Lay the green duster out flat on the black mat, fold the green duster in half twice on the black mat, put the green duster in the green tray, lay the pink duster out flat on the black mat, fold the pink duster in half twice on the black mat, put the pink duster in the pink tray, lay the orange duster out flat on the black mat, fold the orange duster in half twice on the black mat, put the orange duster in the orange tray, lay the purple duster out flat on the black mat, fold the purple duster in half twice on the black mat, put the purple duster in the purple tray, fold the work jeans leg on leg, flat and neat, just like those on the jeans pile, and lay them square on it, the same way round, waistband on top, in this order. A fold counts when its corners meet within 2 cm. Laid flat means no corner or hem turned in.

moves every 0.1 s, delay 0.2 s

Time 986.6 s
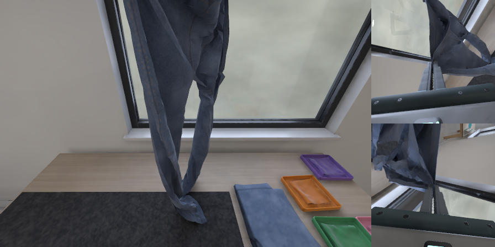C532 R527472392430565530446424537005e579488310 L481472324492547588553576464003e404463263 E500532

hold
hold
hold
hold
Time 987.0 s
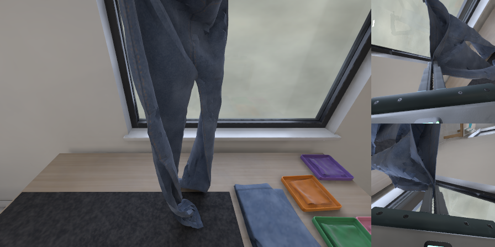C532 R526472392430565531446424537005e579488309 L481472323492547588553576464003e404463262 E500532

hold
hold
hold
hold
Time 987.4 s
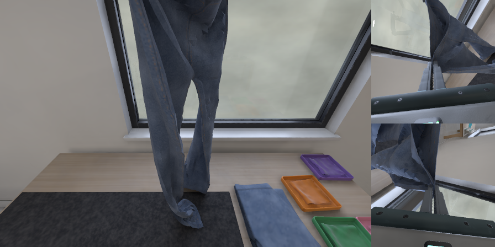C532 R526472392430565531446424536005e579488309 L481472324492547588553576464003e404463263 E500532

hold
hold
hold
hold
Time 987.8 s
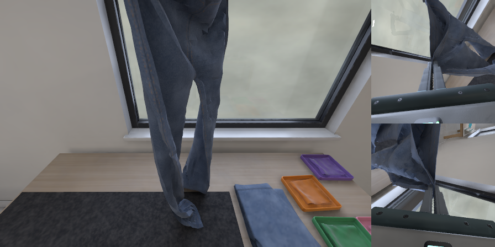C532 R526472392430565531446424536005e579488309 L481472324492547588553576464003e404463263 E500532

hold
hold
hold
hold
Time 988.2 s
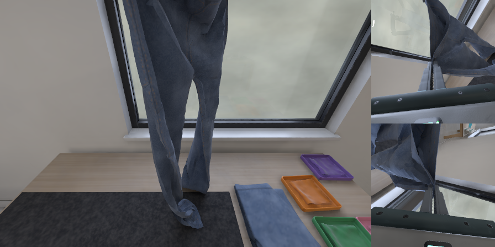C532 R526472392430565531446424536005e579488309 L481472324492547588553576464003e404463263 E500532

hold
hold
hold
hold
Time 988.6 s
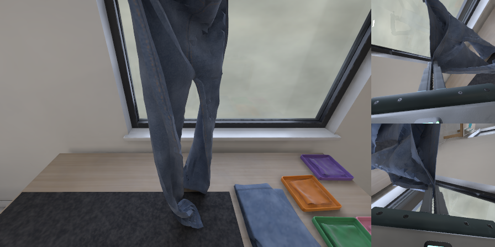C532 R526472392430565531446424536005e579488309 L481472324492547588553576464003e404463263 E500532

hold
hold
hold
hold
